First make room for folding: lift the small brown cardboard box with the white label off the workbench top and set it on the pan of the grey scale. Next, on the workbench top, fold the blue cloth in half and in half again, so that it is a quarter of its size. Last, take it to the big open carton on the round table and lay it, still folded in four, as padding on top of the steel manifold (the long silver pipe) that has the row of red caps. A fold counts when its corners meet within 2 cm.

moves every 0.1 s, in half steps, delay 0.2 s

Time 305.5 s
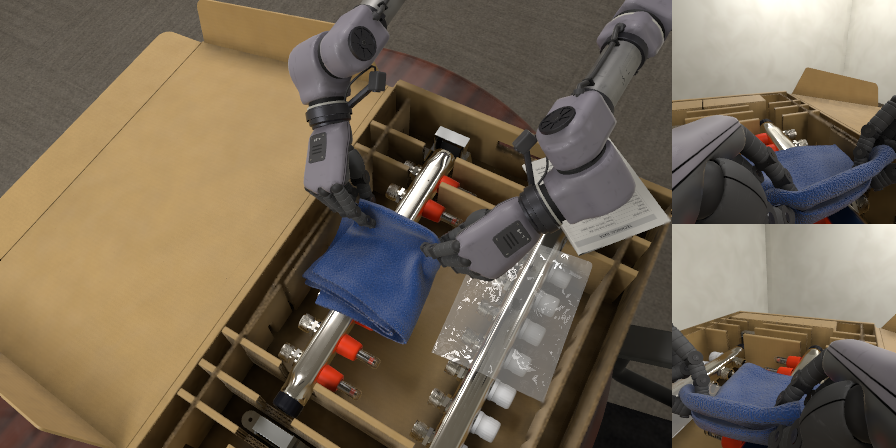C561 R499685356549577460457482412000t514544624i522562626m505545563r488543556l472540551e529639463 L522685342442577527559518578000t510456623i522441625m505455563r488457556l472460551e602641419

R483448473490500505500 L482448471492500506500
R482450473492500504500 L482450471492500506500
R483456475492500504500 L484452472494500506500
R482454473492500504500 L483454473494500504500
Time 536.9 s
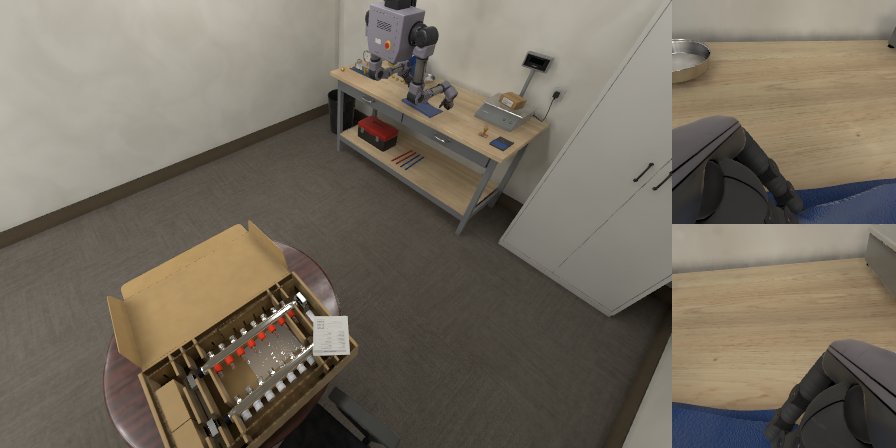C549 R712777799459578547588521543000t510542624i520546624m505544574r489540566l473538559e639724728 L673777860525578443425479437000t511460625i521449626m505455563r488457557l472460551e583724818

Rt502501500i500505502
hold
Rm500500499r500500499
Rt502503499i500499499m500500498r500500498l500500499
R500504504t502500499i500500499
R500512510502500498500t501491500i501509501m500499500r500501500
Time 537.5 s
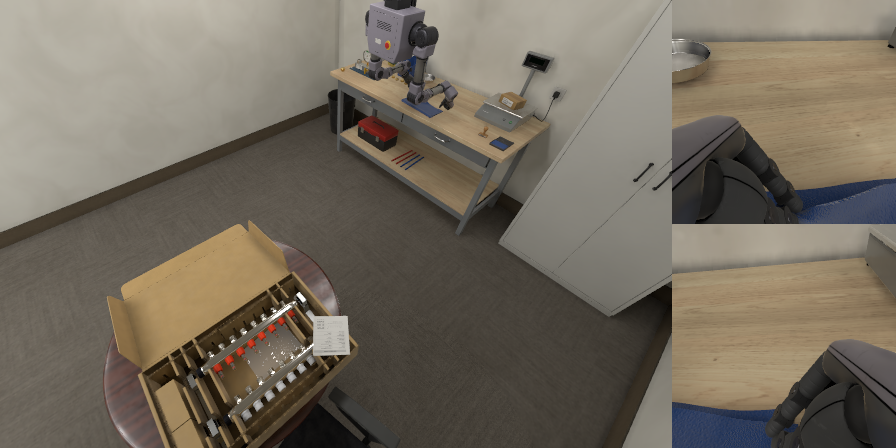C549 R712777799459578547588521543000t511542623i521551626m505544574r489540566l473538559e639724728 L673777860525578443425479437000t511460625i521449626m505455563r488457557l472460551e583724818

R500516516502500496500t501482501i502518502m500500502r500500502l500500501
R500518518502502494500t501481501i502519501
R500516518504502494500t501488501i501512500
R498518518504500494500t501495500i500504499
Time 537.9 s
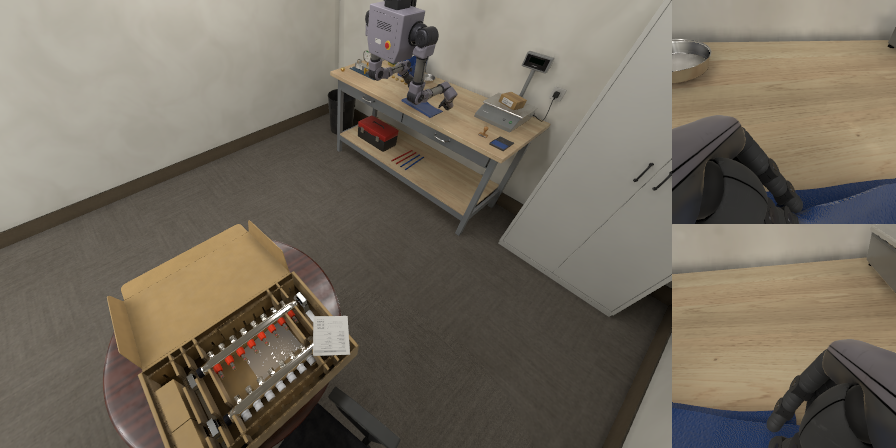C549 R712779800460578548588519543001t512535623i521558626m505543573r489540565l473538558e639724729 L673777860525578443425479437000t511460625i521449626m505455563r488457557l472460551e583724818

R500518516502500494500t501499500
R500520514502502496500t501500500
R500522510
R500524504502500498500t501501500
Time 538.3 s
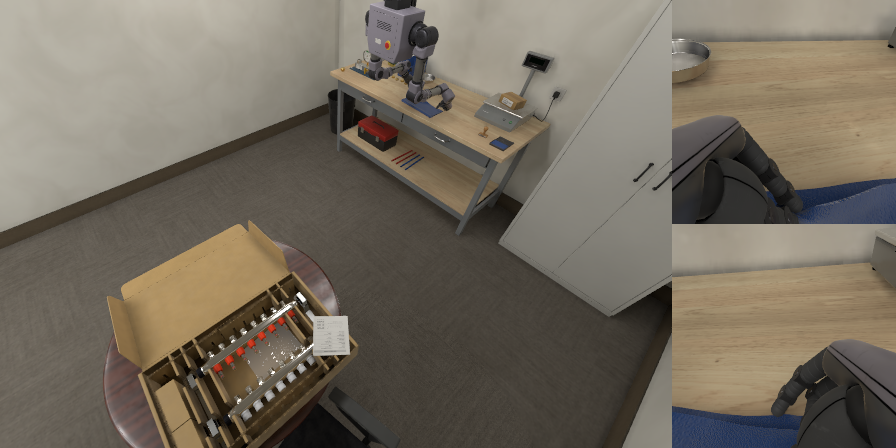C549 R713783804463579549589515543018t513523624i522569626m505544574r489540566l473538559e638724732 L673777860525578443425479437000t511460625i521449626m505455563r488457557l472460551e583724818

R500518502i500499500
hold
hold
hold
